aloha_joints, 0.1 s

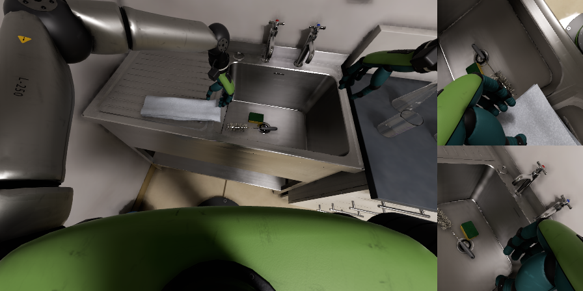R joints 108 93 -95 119 89 -65 11, 445 -401 495, 0 0 -100, 96 29 0, 30, tips 15 25 124, 21 70 126, 4 70 126, -12 70 122, -27 72 109. L joints 101 9 -115 77 111 -66 -37, 540 5 357, 6 50 -86, 11 86 50, 42, tips 15 -18 124, 21 -75 125, 4 -76 125, -12 -75 122, -27 -78 109. Camera 112 -1 813, 44 -1 -90, -2 -100 0
[1.760, 0.163, -2.000, 1.342, 1.939, -1.145, -0.638, 0.44, 0.015, -0.018, 0.124, 0.021, -0.075, 0.125, 0.004, -0.076, 0.125, -0.012, -0.075, 0.122, -0.027, -0.078, 0.109, 1.879, 1.622, -1.658, 2.082, 1.557, -1.134, 0.187, 0.31, 0.015, 0.025, 0.124, 0.021, 0.070, 0.126, 0.004, 0.070, 0.126, -0.012, 0.070, 0.122, -0.027, 0.072, 0.109]

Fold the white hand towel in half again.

[1.765, 0.014, -2.031, 1.238, 1.916, -1.240, -0.578, 0.44, 0.016, -0.019, 0.124, 0.021, -0.076, 0.125, 0.004, -0.076, 0.125, -0.012, -0.075, 0.122, -0.027, -0.078, 0.109, 1.878, 1.622, -1.658, 2.082, 1.558, -1.133, 0.187, 0.31, 0.015, 0.025, 0.124, 0.021, 0.069, 0.126, 0.004, 0.070, 0.125, -0.012, 0.070, 0.122, -0.027, 0.072, 0.109]
